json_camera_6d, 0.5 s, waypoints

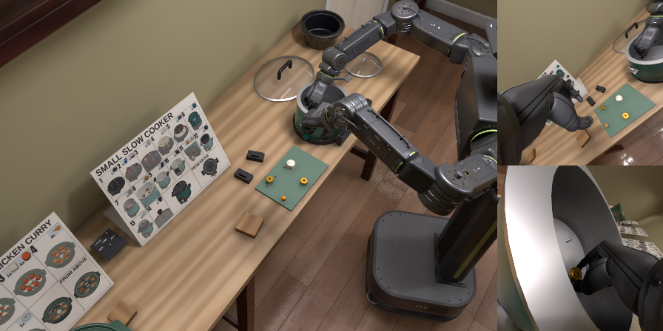R 232 -206 1822, -25 50 83, -37 74 -56, 12, tips 13 21 105, 13 54 105, 6 37 54, -8 34 49, -18 33 44. L 189 -92 1420, 1 60 80, 76 52 -39, 20, tips 13 -17 104, 13 -62 105, 6 -37 62, -9 -34 55, -19 -34 49. Base. Camera 1399, 0 -60 -80
{"right": {"position": [0.232, -0.206, 1.822], "rotation": [0.896, 0.445, -0.001, -0.368, 0.740, -0.562], "gripper": 0.012, "thumb": [0.013, 0.021, 0.105], "index": [0.013, 0.054, 0.105], "middle": [0.006, 0.037, 0.054], "ring": [-0.008, 0.034, 0.049], "little": [-0.018, 0.033, 0.044]}, "left": {"position": [0.189, -0.092, 1.420], "rotation": [0.649, -0.614, 0.449, 0.761, 0.515, -0.395], "gripper": 0.020, "thumb": [0.013, -0.017, 0.104], "index": [0.013, -0.062, 0.105], "middle": [0.006, -0.037, 0.062], "ring": [-0.009, -0.034, 0.055], "little": [-0.019, -0.034, 0.049]}, "base": [0.000, 0.000, 0.000]}

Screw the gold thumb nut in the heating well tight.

{"right": {"position": [0.232, -0.206, 1.822], "rotation": [0.896, 0.444, 0.000, -0.367, 0.740, -0.563], "gripper": 0.015, "thumb": [-0.001, 0.020, 0.105], "index": [0.025, 0.055, 0.105], "middle": [0.006, 0.036, 0.057], "ring": [-0.008, 0.034, 0.052], "little": [-0.018, 0.032, 0.047]}, "left": {"position": [0.189, -0.092, 1.420], "rotation": [0.649, -0.615, 0.448, 0.761, 0.516, -0.395], "gripper": 0.020, "thumb": [0.014, -0.016, 0.104], "index": [0.014, -0.061, 0.105], "middle": [0.006, -0.037, 0.062], "ring": [-0.009, -0.034, 0.055], "little": [-0.018, -0.034, 0.049]}, "base": [0.000, 0.000, 0.000]}
